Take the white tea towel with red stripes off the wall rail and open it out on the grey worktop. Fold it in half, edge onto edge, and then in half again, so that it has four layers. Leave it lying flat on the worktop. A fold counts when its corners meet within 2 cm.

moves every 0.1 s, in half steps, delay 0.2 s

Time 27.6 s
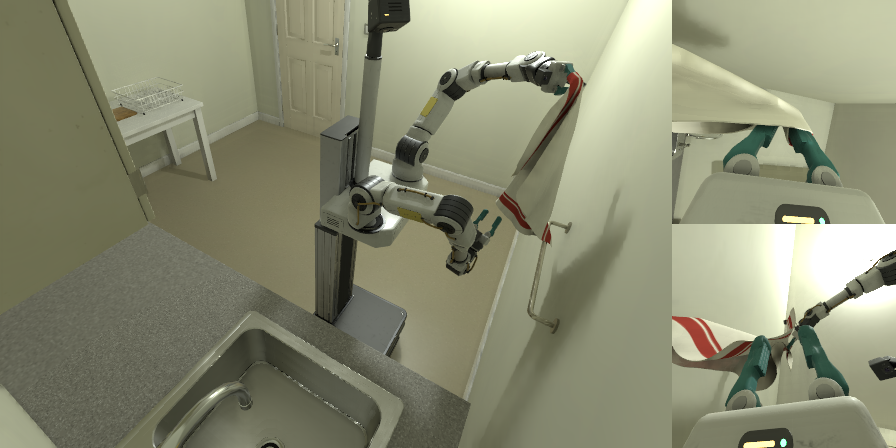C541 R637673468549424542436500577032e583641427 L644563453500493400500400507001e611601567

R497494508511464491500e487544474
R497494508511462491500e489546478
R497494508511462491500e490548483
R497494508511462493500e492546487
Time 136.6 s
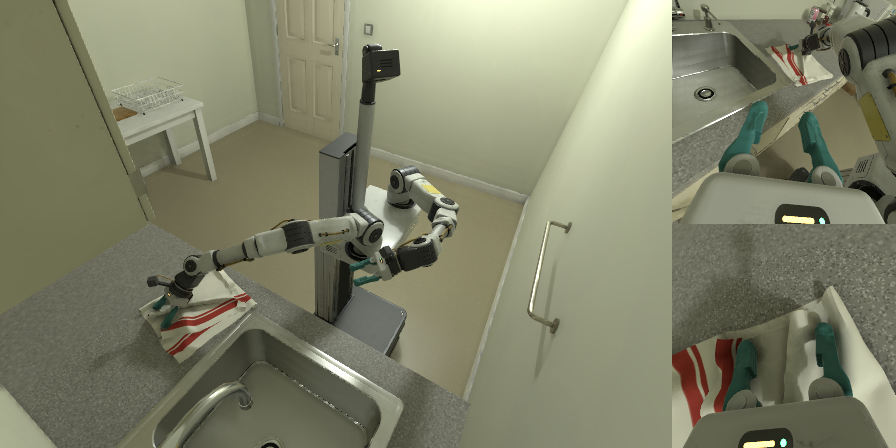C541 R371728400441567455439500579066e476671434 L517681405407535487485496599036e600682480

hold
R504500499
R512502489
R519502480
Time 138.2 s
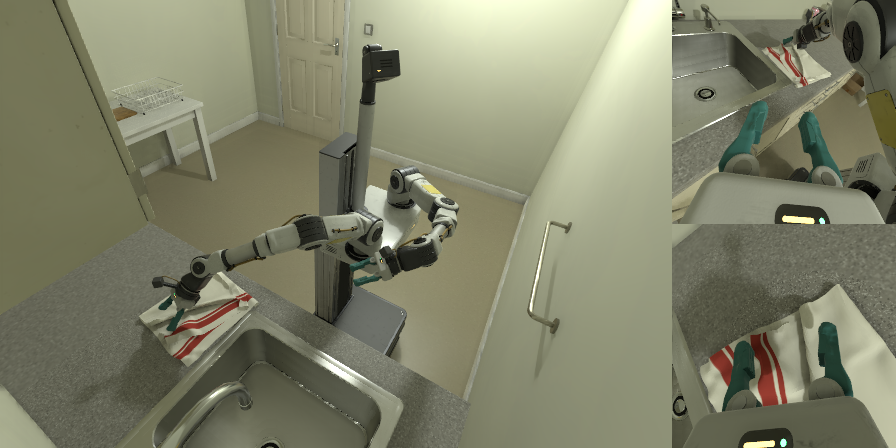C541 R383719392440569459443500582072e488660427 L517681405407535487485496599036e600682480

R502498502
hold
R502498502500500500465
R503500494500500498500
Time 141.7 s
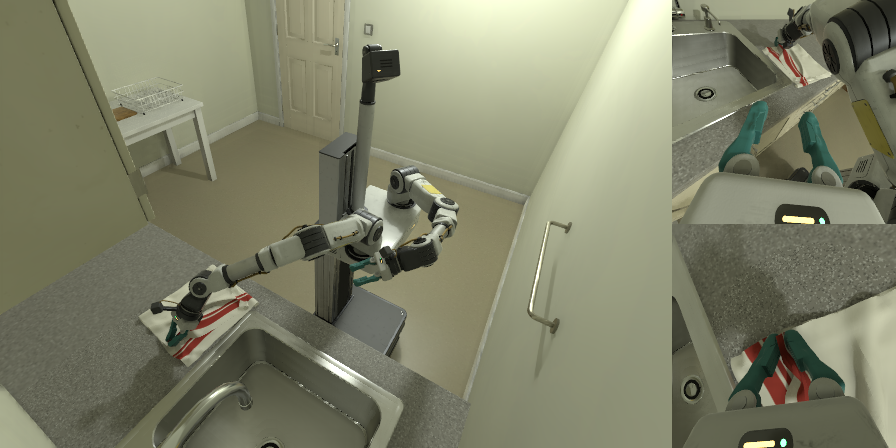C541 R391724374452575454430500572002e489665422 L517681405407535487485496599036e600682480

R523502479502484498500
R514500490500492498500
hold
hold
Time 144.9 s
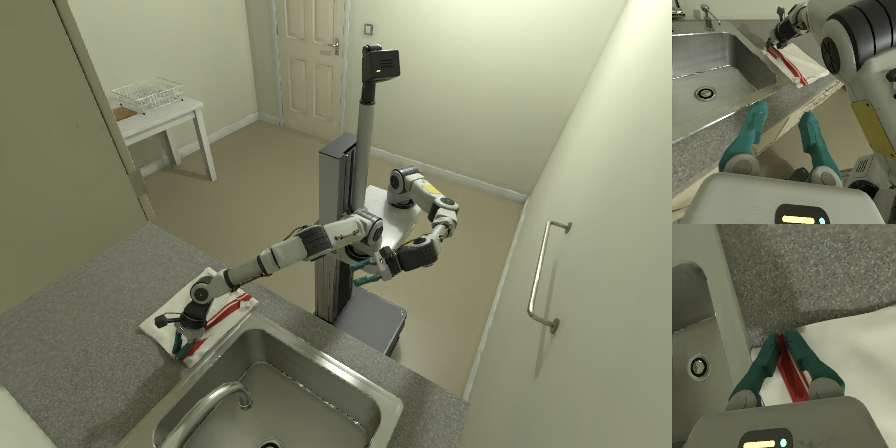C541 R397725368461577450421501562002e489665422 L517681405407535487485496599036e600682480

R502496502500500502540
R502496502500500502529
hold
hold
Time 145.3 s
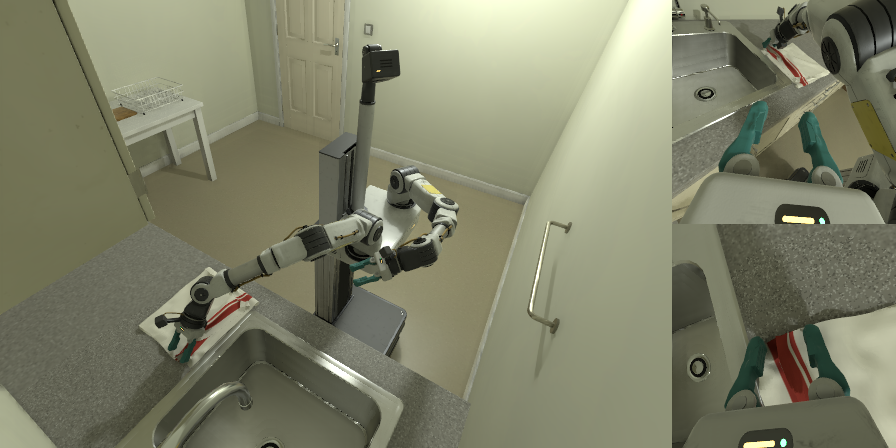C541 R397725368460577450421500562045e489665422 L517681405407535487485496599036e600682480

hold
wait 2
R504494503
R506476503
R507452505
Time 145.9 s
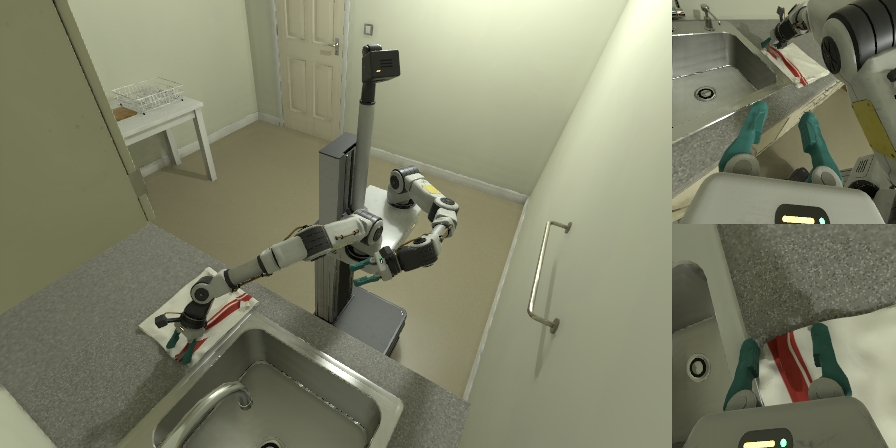C541 R397725368460577450421500562058e489665422 L517681405407535487485496599036e600682480

R516434518498502502500e524464499
R526426534495502503500
R539436552491504507500
R547454567488506511500
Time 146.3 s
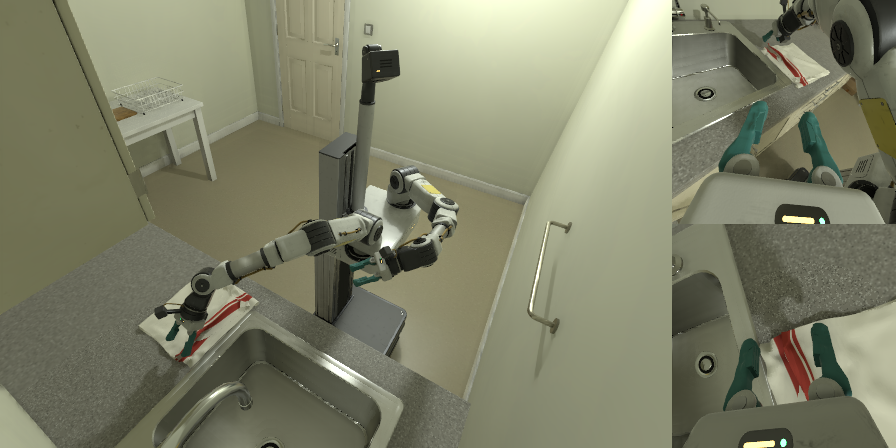C541 R400713372459575449422500563058e494657423 L517681405407535487485496599036e600682480

R552464578486508512500
R554466580486508510500
R552468580488508511500
R552470578488508511500
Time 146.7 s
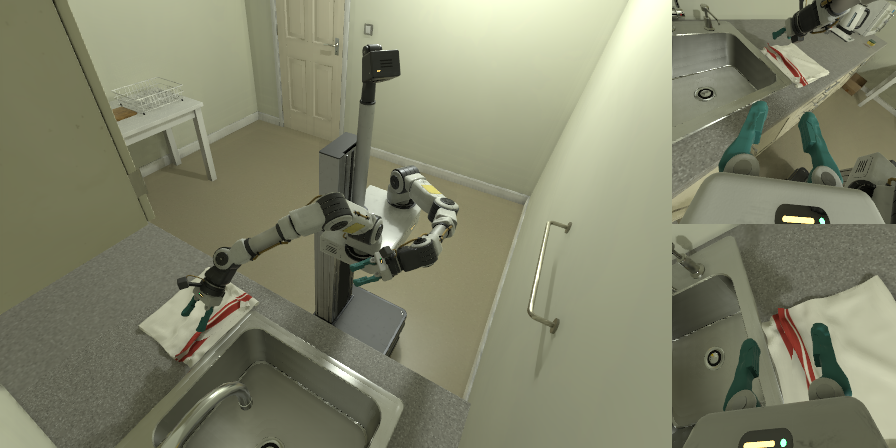C541 R409705386450566444425500566058e505639433 L517681405407535487485496599036e600682480

R552470578488508511500
R552470576488508511500
R544474565491506509500
R532482549493504505500
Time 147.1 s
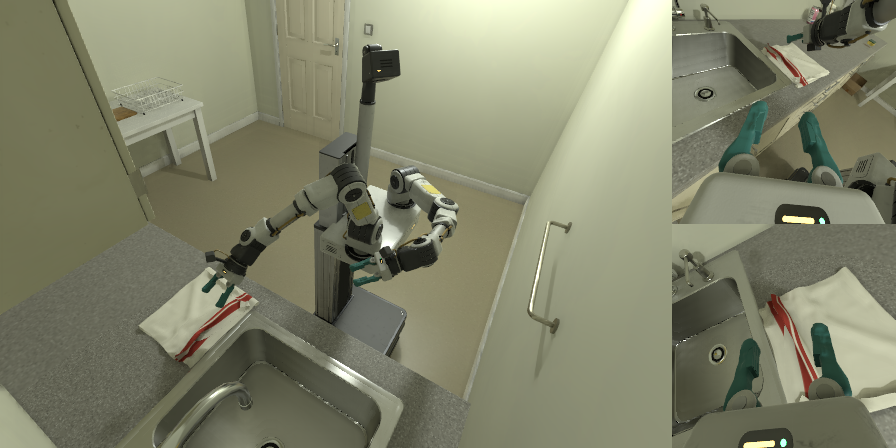C541 R420699401442557442429500571058e515627449 L517681405407535487485496599036e600682480

R517492525
hold
R502498502500500500500
hold
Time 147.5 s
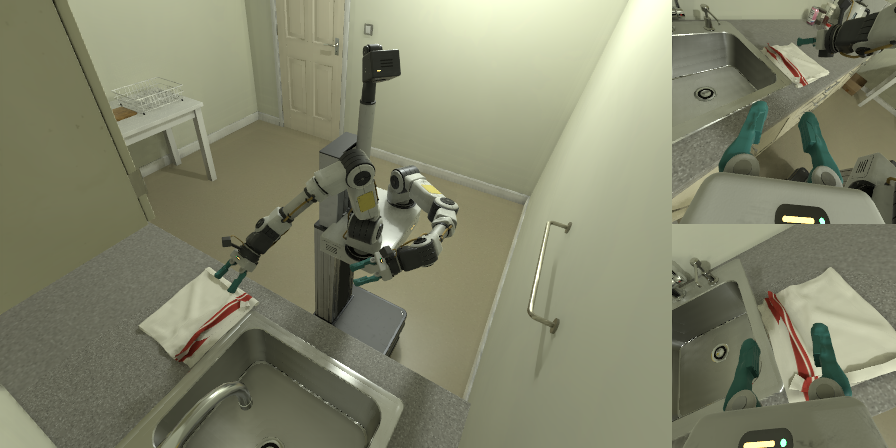C541 R424696407439554441431500572058e518625456 L517681405407535487485496599036e600682480

hold
hold
hold
R491508479502498498460
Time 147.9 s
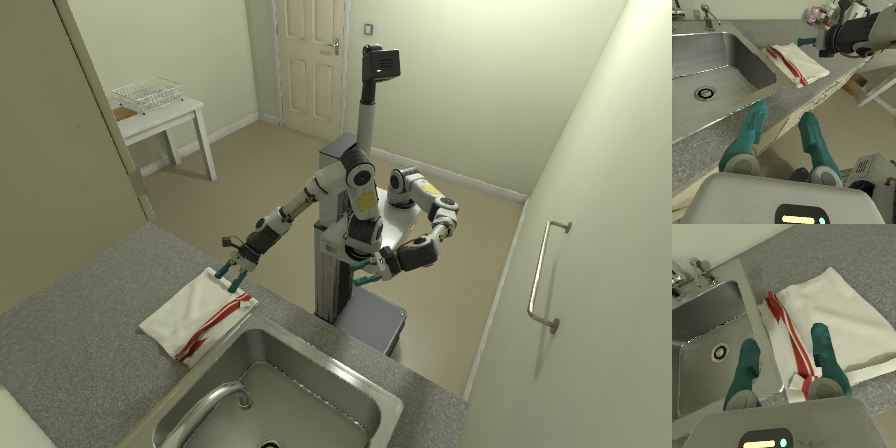C541 R424696408439554441431500572058e518625456 L517681405407535487485496599036e600682480

R482518453507496495460
R474532428511492491460
R469536415512492488460
R468540409514492488464
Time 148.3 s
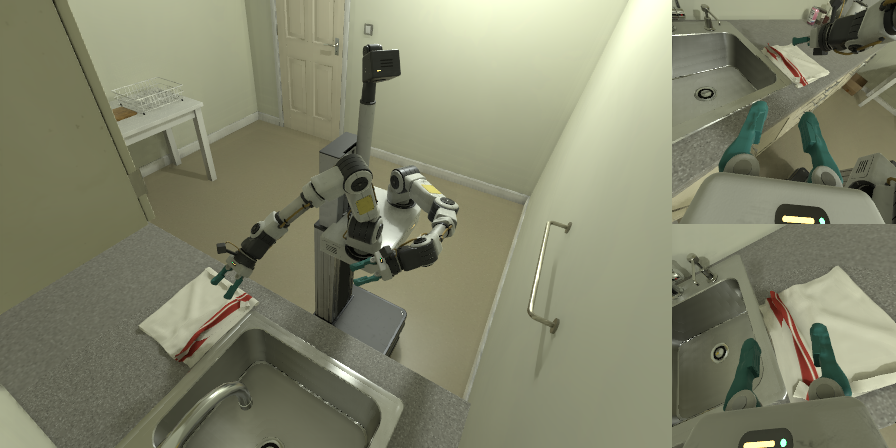C541 R421700399443558442428500570037e514628447 L517681405407535487485496599036e600682480

R468536409514490488500
R466536407514490488500
R466540409514492488500
R471554421511492491500
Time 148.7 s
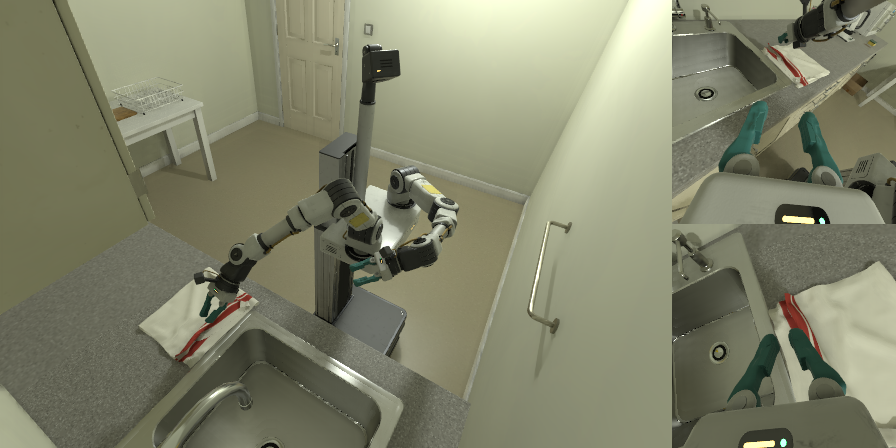C541 R413708380453569445424500565000e506639431 L517681405407535487485496599036e600682480

R474566438507494493500
R481564465
R486552486
R487530504
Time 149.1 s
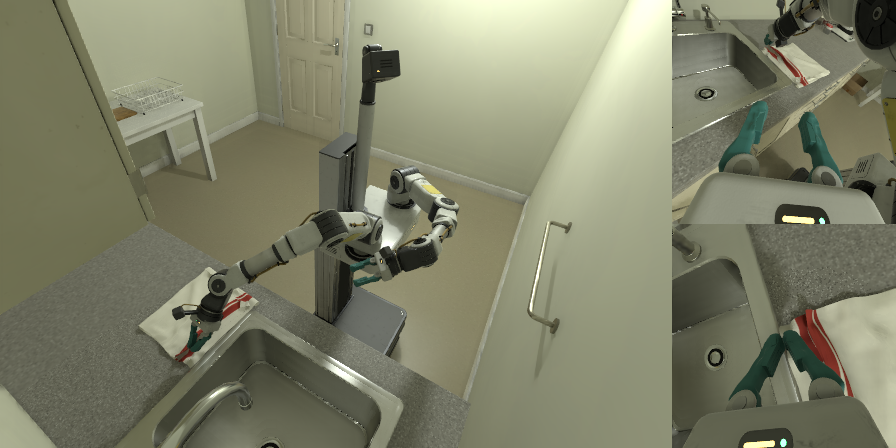C541 R408721367460575448421501562000e498654421 L517681405407535487485496599036e600682480

R484512512
R475502519
R471504522
R468506524
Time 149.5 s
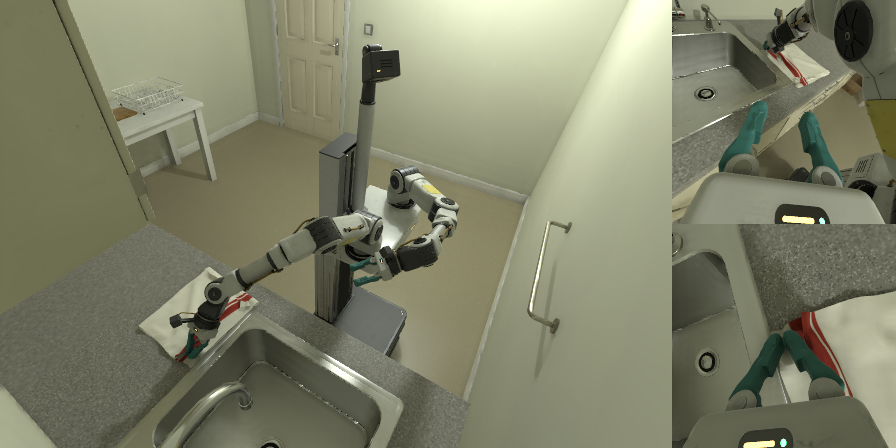C541 R404725368459574447421501562000e494658422 L517681405407535487485496599036e600682480

R473510522
R479510517
R486510514
hold
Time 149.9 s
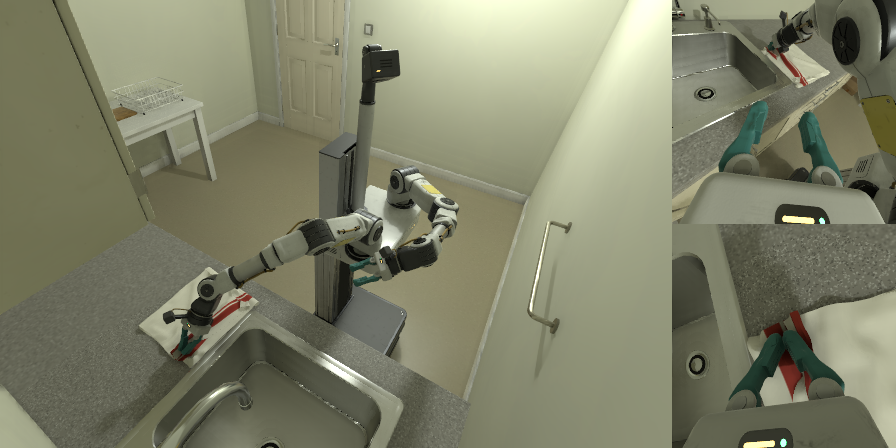C541 R398727372459574447421501562000e490661423 L517681405407535487485496599036e600682480

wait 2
R502498502
hold
R502500502
R502500500
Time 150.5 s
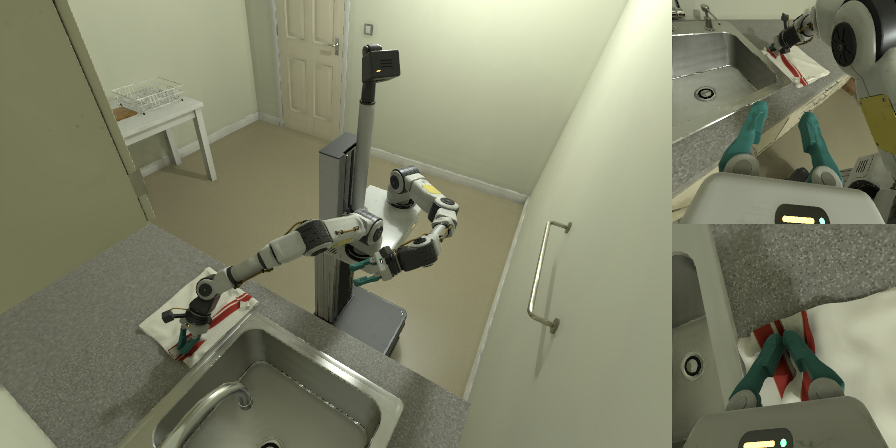C541 R397728373459574447421501562000e489662424 L517681405407535487485496599036e600682480

R508500497
R515500494
R521498491
R526498487
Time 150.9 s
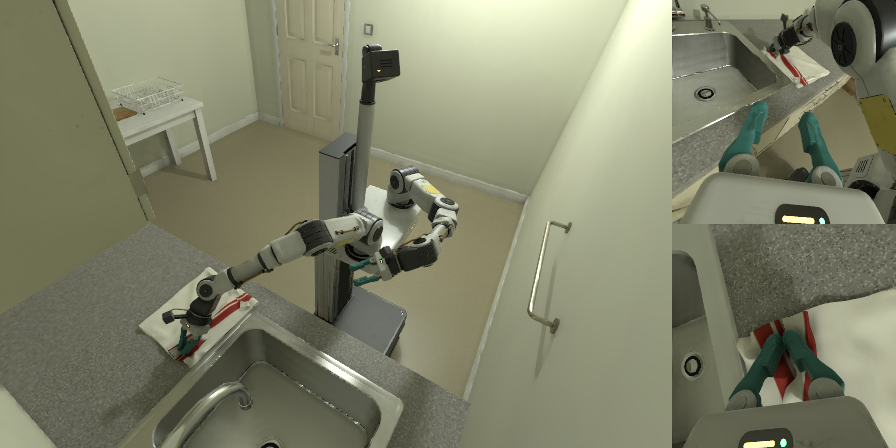C541 R398729372459574447421501562000e490661423 L517681405407535487485496599036e600682480

R530500486
R530498488e520494487
R530498486
R526498487
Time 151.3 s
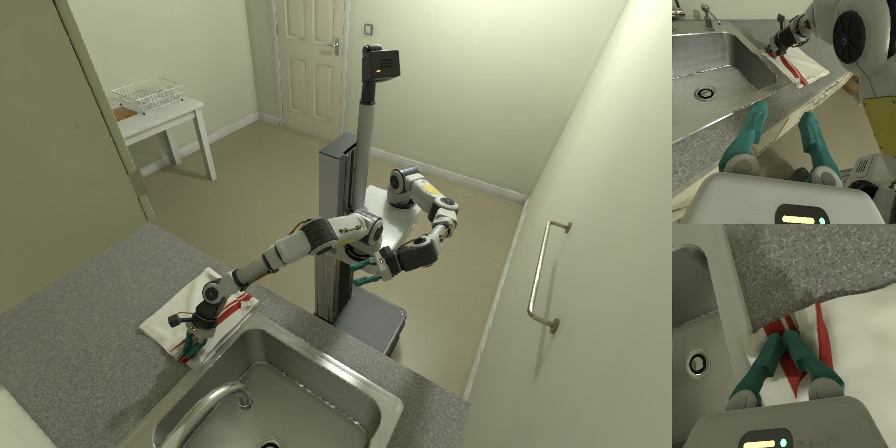C541 R404729369459574447421501562000e493659422 L517681405407535487485496599036e600682480

R517498492
hold
hold
hold
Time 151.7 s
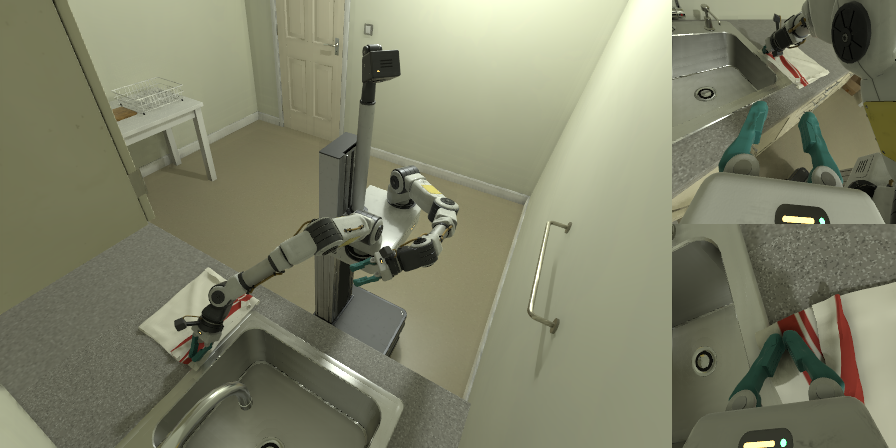C541 R407728367459574447421501562000e496657421 L517681405407535487485496599036e600682480

R502482502500500500520
R499464504500498500500
R484456510500496500500
R467462520500492500500
R450478527500488500500
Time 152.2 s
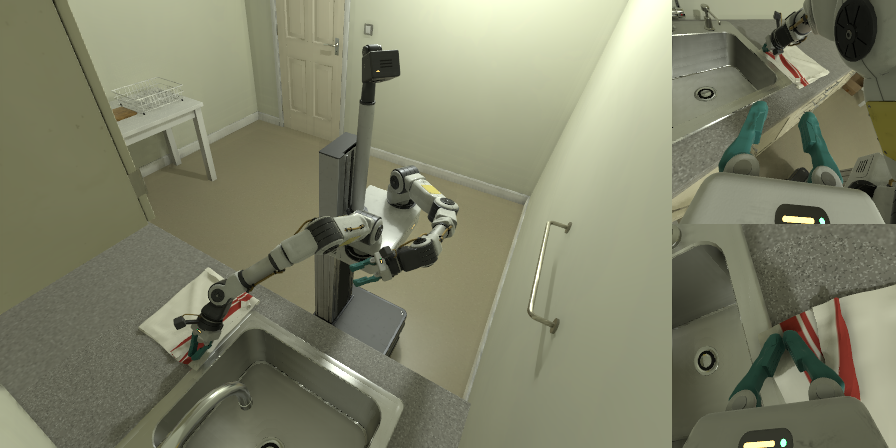C541 R407724368459574447421501561000e496656422 L517681405407535487485496599036e600682480

R443492533500484500500
R445508531500486500500
R452518528500488500500e443546531
R473526517498492500500
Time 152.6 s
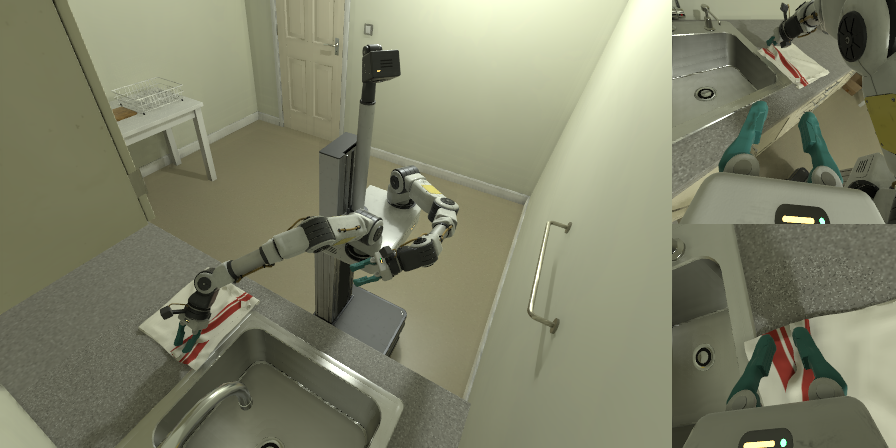C541 R397721373464575444416500554020e486662426 L517681405407535487485496599036e600682480

R491530507
R504528501
R506522499500500502500
R506512501
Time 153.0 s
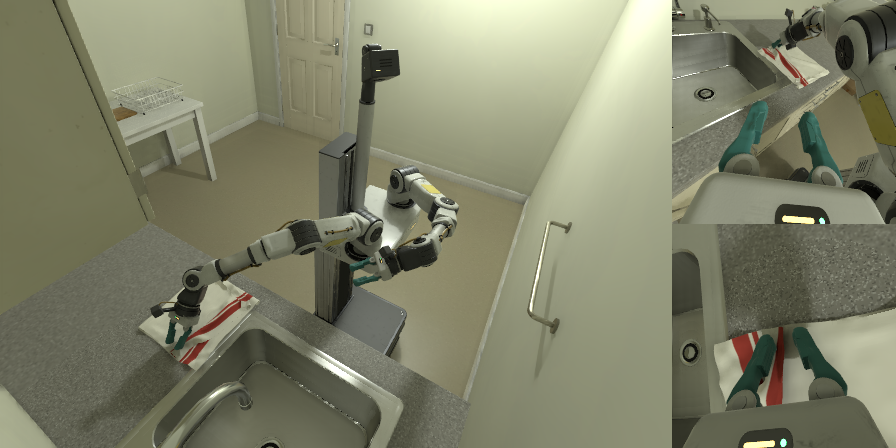C541 R391727375467575442413501550020e481667429 L517681405407535487485496599036e600682480

hold
hold
hold
R502506500501500496500
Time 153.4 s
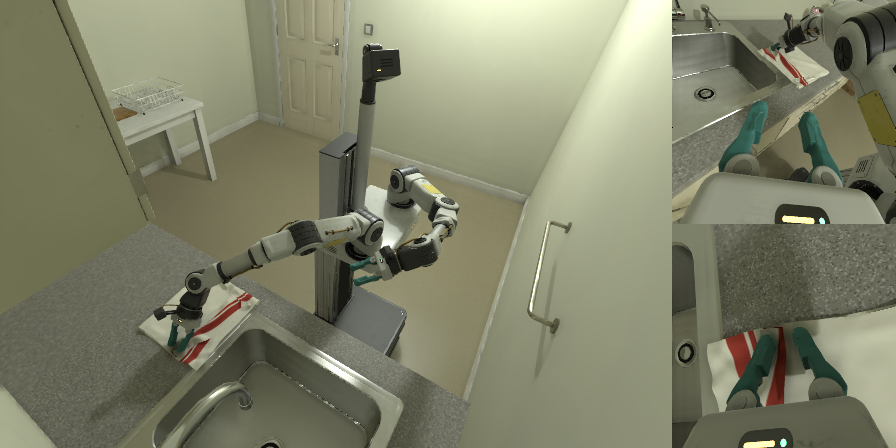C541 R392728375467574442413500550020e481667429 L517681405407535487485496599036e600682480

R502508500499500494500
R502508500499500496500
hold
hold
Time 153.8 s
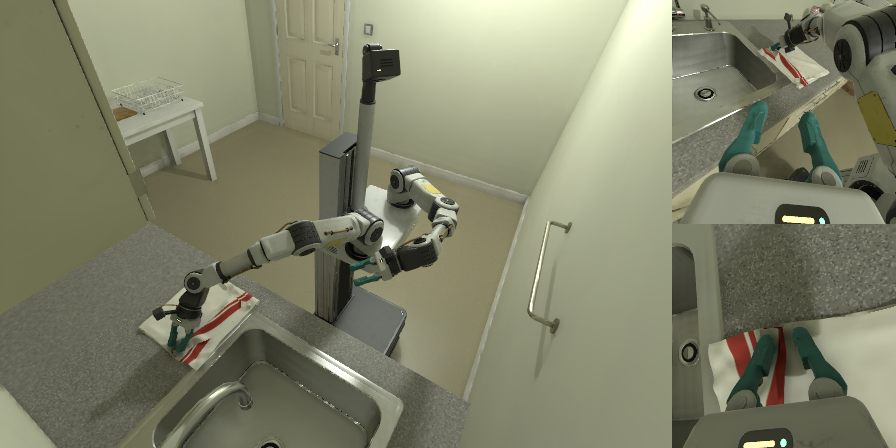C541 R392728375468574441414503550020e480668429 L517681405407535487485496599036e600682480

R513508494500500500540
R524508487500500500540
R531508482502500500540
R533508482504500501540
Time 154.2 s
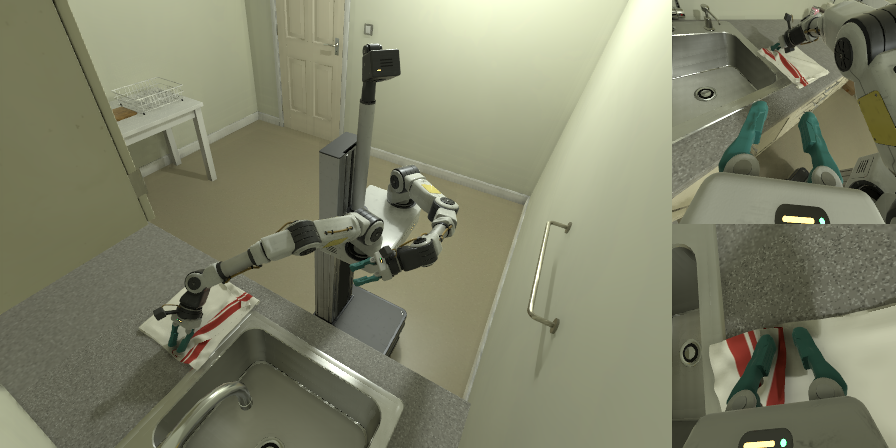C541 R394728374468574440414503550022e482666428 L517681405407535487485496599036e600682480

R530508484504500501529
R528508486502500500500
R519506491
hold
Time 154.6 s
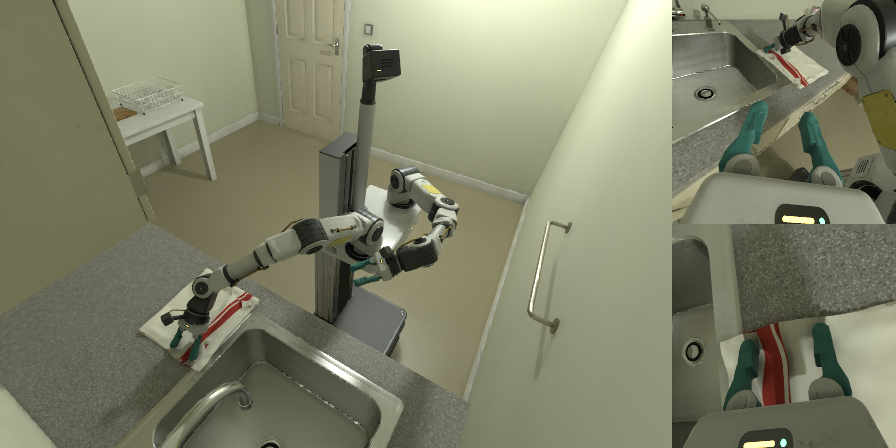C541 R399729371466574442414500550060e486662426 L517681405407535487485496599036e600682480

hold
hold
R511506495
hold
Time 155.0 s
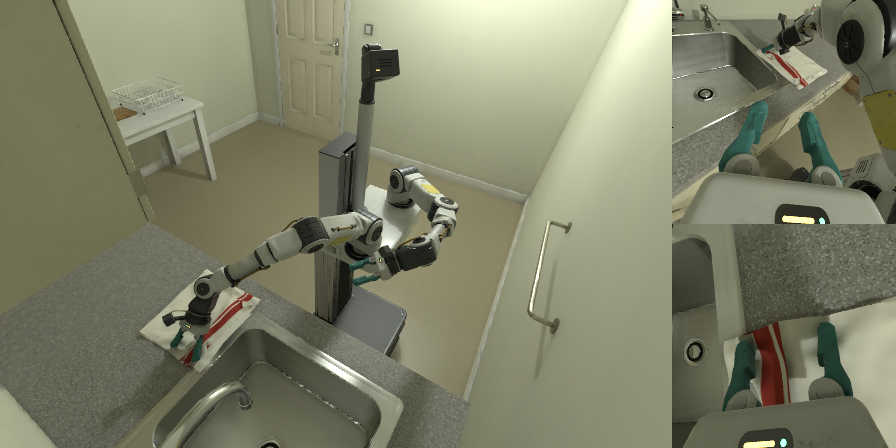C541 R399729371466574442414501551070e486662426 L517681405407535487485497599036e600682480

hold
hold
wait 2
R506480499
R505456509
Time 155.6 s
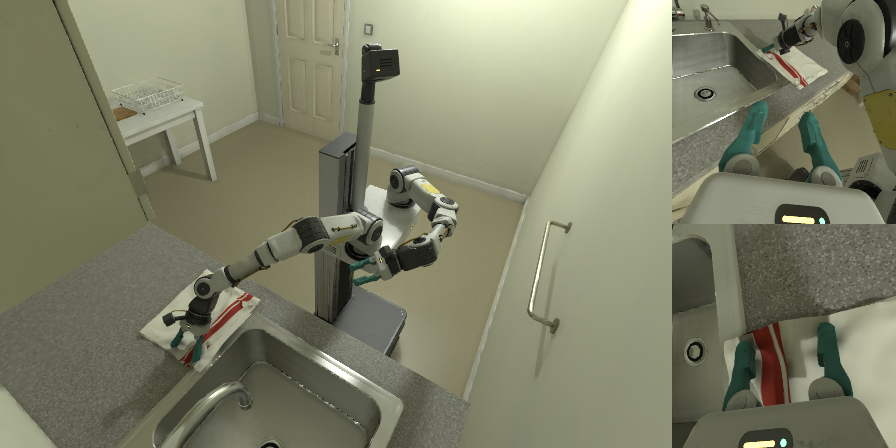C541 R399729371466574442414501551070e486662426 L517681405407535487485497599036e600682480

R509438540500504500500
R516438575500508500500
R521438594502510500500
R523444598502510500500 L501498504
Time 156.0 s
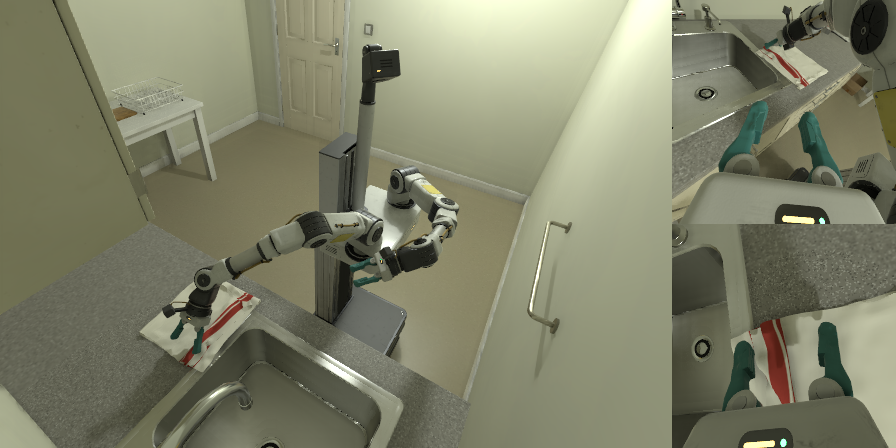C541 R401719378465574443415501553072e490653429 L517681405407535487485496599036e600682480

R523450596502510500500
R525452598502508500500
R531458599502506500500
R535464600
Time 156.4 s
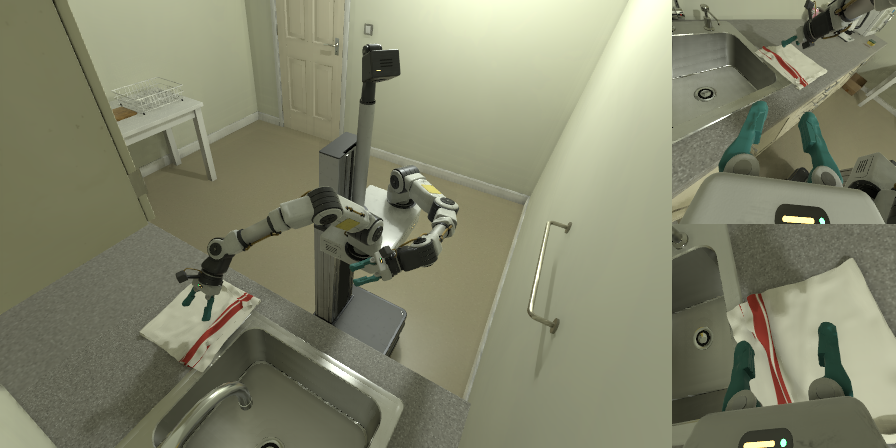C541 R406708397461574446419500558072e498639437 L517681405407535487485496599036e600682480

R531474581
R524482560500500498500
R512492532
R504496513
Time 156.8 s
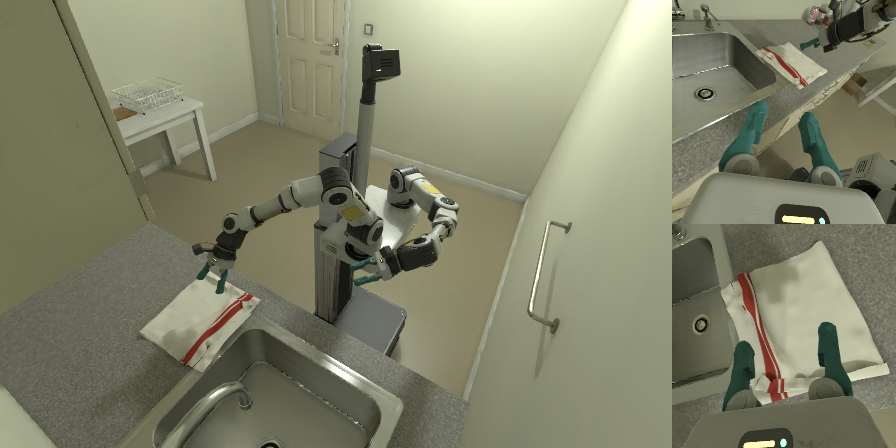C541 R412703414460574446420500560072e504632446 L517681405407535487485496599036e600682480

hold
hold
hold
R494518503502500498500
R486538502505502497500
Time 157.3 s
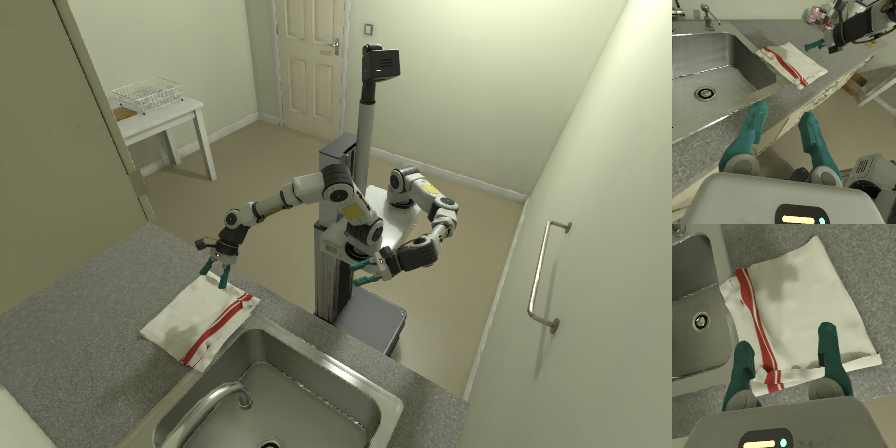C541 R412702415460575447420500560072e505631447 L517681405407535487485496599036e600682480

R474560500507504495500
R469570502509504493500
R469576504509504493500
R471574504507504495500
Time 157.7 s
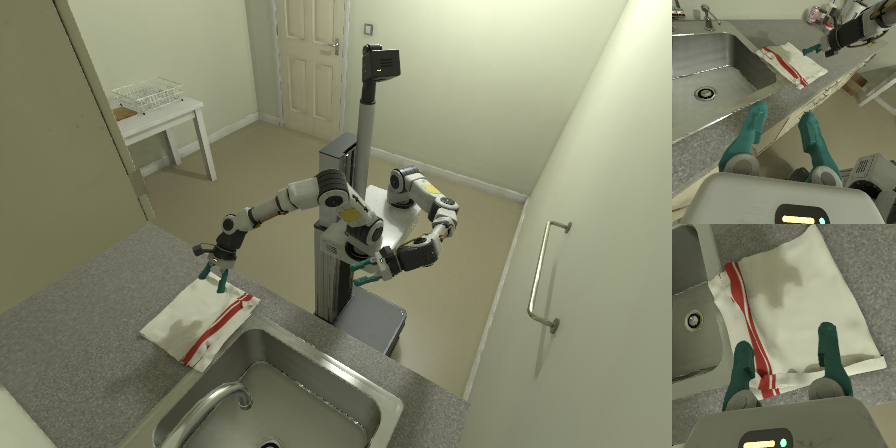C541 R408712415462578450421500561072e497637442 L517681405407535487485496599036e600682480

R482562501
R494548503502502500500
R502530502
R502518502
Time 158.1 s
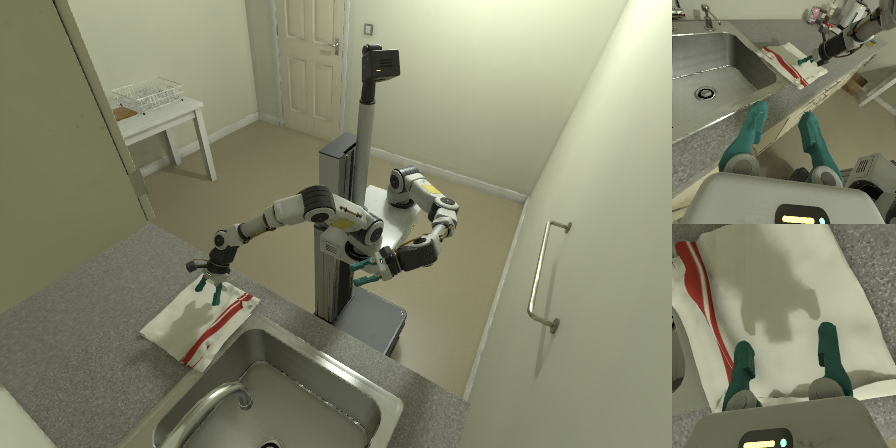C541 R403726415464581454422501562072e490645438 L517681405407535487485496599036e600682480

hold
hold
hold
R502504502
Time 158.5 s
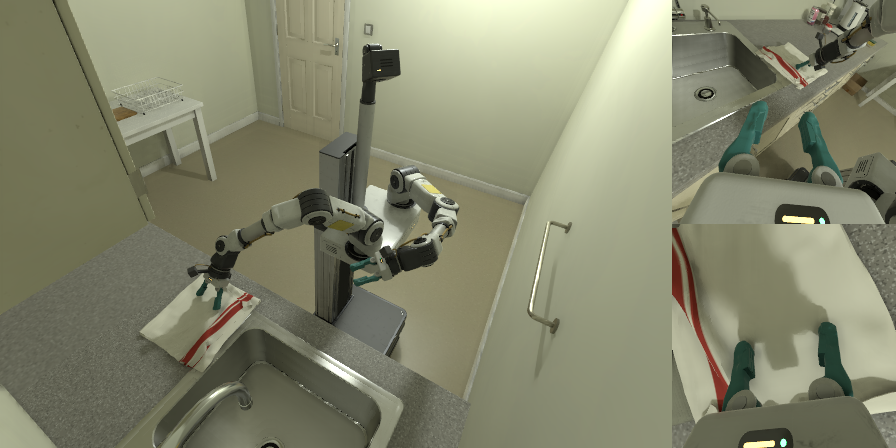C541 R403729415463581454422500563072e489646438 L517681405407535487485496599036e600682480

R496504512
R489502525
R482502542
R481504550
R493504553
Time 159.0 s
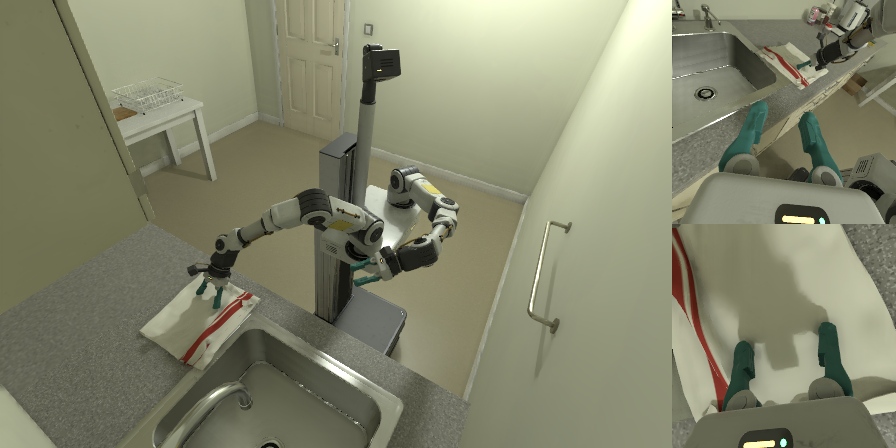C541 R402729418463581454422500562072e488647440 L517681405407535487485496599036e600682480

R504502557
R516502557
R523502554
R527502554
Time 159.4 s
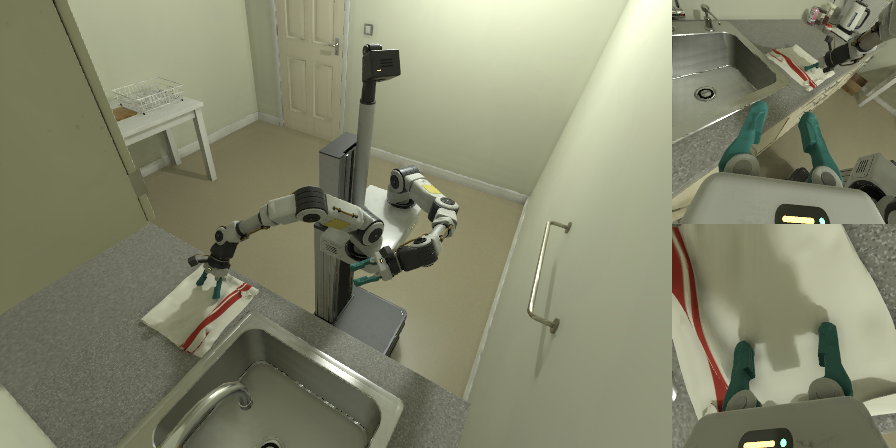C541 R401729429463581454422500562072e486646444 L517681405407535487485496599036e600682480

R527502552
R522502543
R516502530
R509502519
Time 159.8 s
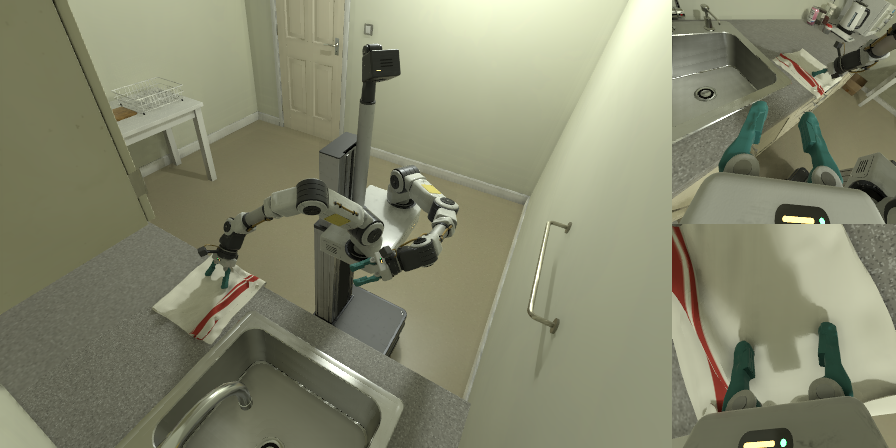C541 R405729439463581454422500563072e488642447 L517681405407535487485496599036e600682480

hold
hold
hold
hold
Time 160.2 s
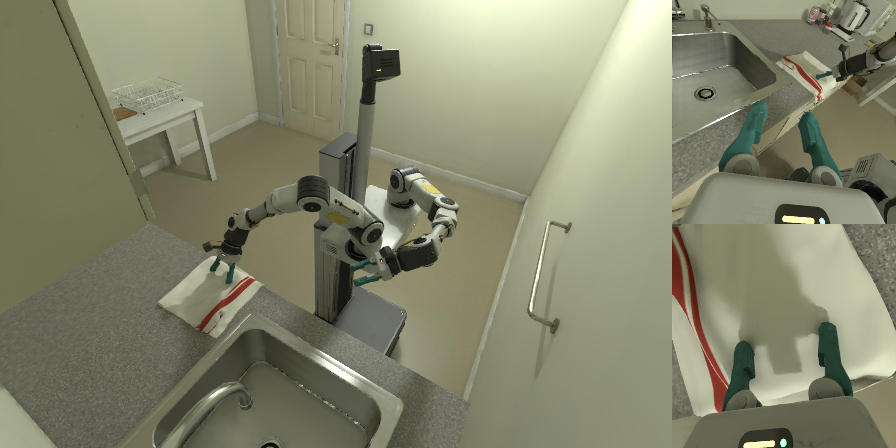C541 R407729442463581454422500563072e488642448 L517681405407535487485496599036e600682480

hold
hold
hold
hold
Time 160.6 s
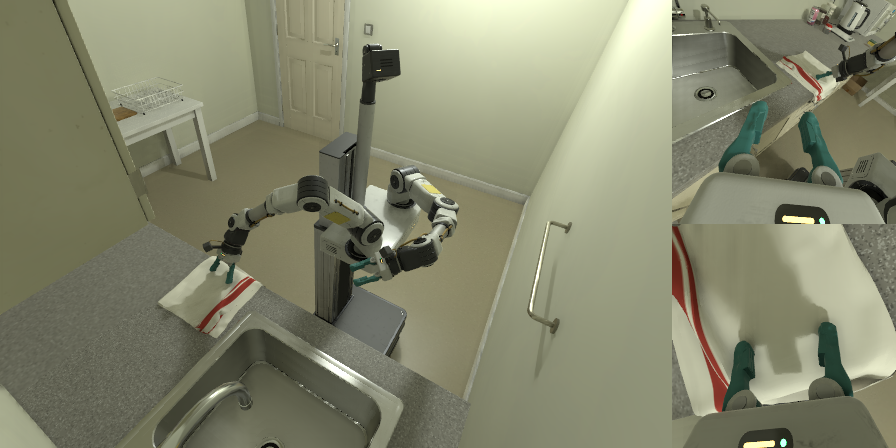C541 R407729442463581454422500563072e488642448 L517681405407535487485496599036e600682480

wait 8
R502502500
R497504494
R490504484
R482502471
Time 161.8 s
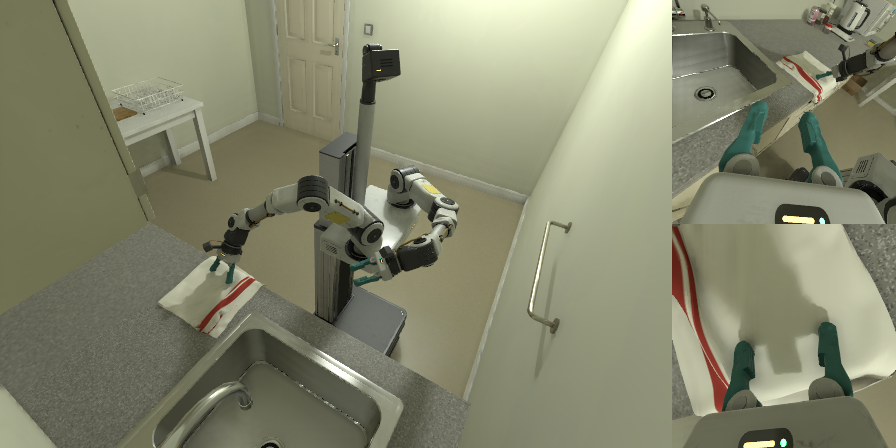C541 R407729442463581454422500563072e488642448 L517681405407535487485496599036e600682480

R477504462
R475504460
R477504461
R475504460
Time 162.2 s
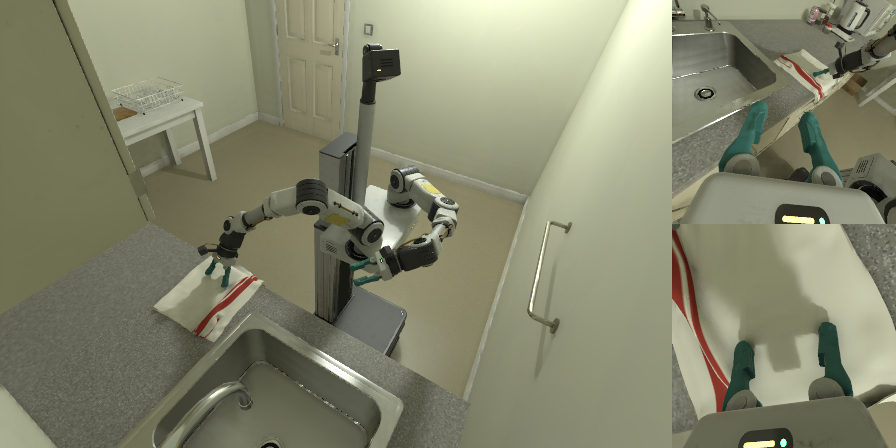C541 R403729436464581454422500562072e486645445 L517681405407535487485496599036e600682480

R475504460
R478504467
R483504473
R492504485
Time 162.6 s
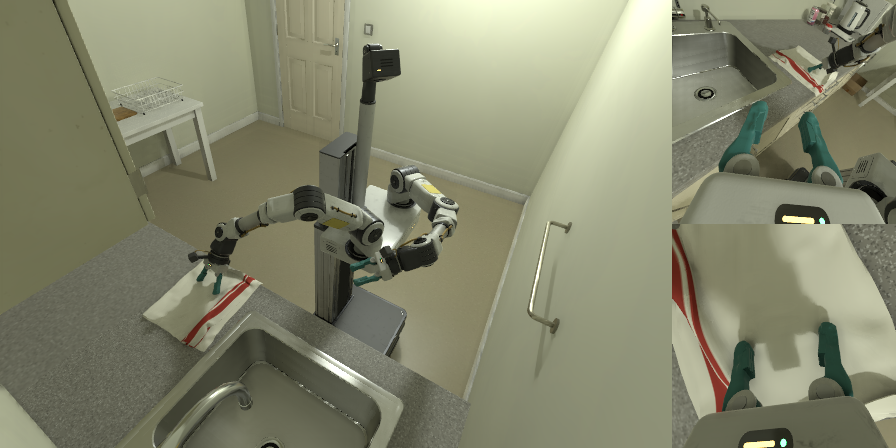C541 R398729428464581454422500562072e484648442 L517681405407535487485496599036e600682480

hold
hold
hold
R502478498500500500463
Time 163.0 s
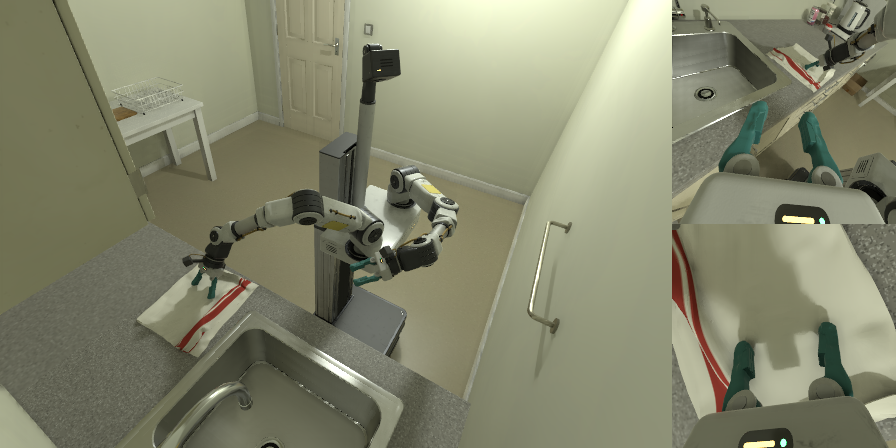C541 R396729426463581454422500563072e484649442 L517681405407535487485496599036e600682480

R501454492
R501446462498496502500
R506462428495492503500
R508478400494488503500
R507490390494488503500
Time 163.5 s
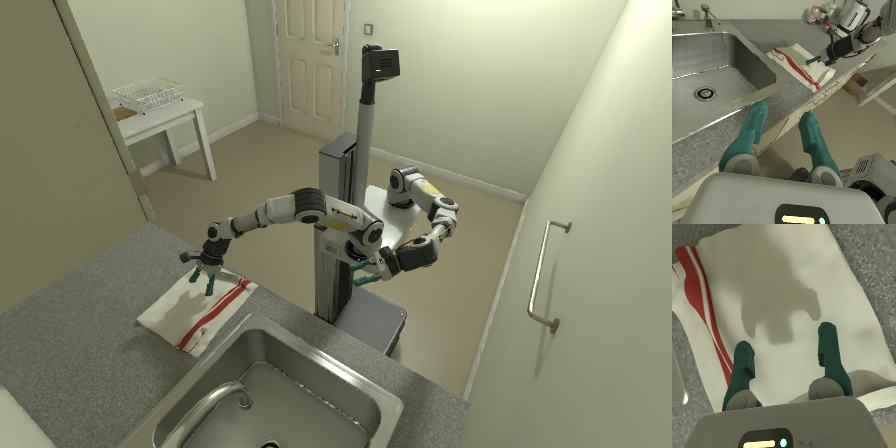C541 R396722421464581453421500561071e487647440 L517681405407535487485496599036e600682480

R507496388491488505500
R507498390491488505500
R507504392491488505500
R507514402493488505500
